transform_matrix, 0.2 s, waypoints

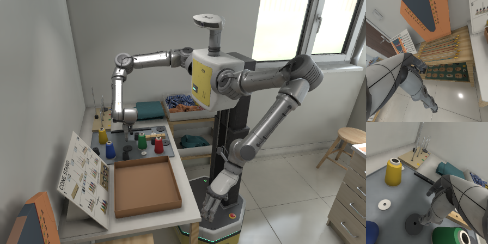R 524 -201 78, 12 -3 -99, -22 -98 0, 41, tips 12 11 134, 16 90 136, 7 47 80, -11 44 71. L 378 619 213, 0 0 -100, -92 -40 0, 104, tips 9 10 133, 25 -112 135, 6 -113 135, -11 -113 131. Base. Camera 784 1188 948, -37 -79 -49, -91 42 2
right matrix: 0.969 -0.218 0.120 0.524 -0.216 -0.976 -0.031 -0.201 0.123 0.004 -0.992 0.078; gripper: 0.041; thumb: 0.012 0.011 0.134; index: 0.016 0.090 0.136; middle: 0.007 0.047 0.080; ring: -0.011 0.044 0.071
left matrix: 0.398 -0.917 -0.002 0.378 -0.917 -0.398 -0.001 0.619 0.000 0.002 -1.000 0.213; gripper: 0.104; thumb: 0.009 0.010 0.133; index: 0.025 -0.112 0.135; middle: 0.006 -0.113 0.135; ring: -0.011 -0.113 0.131
base: 0.000 0.000 0.000

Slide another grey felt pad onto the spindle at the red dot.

right matrix: 0.971 -0.215 0.104 0.524 -0.213 -0.977 -0.027 -0.157 0.107 0.004 -0.994 0.065; thumb: 0.012 0.012 0.134; middle: 0.007 0.047 0.079
left matrix: 0.391 -0.920 -0.001 0.378 -0.920 -0.391 0.003 0.618 -0.004 0.000 -1.000 0.213
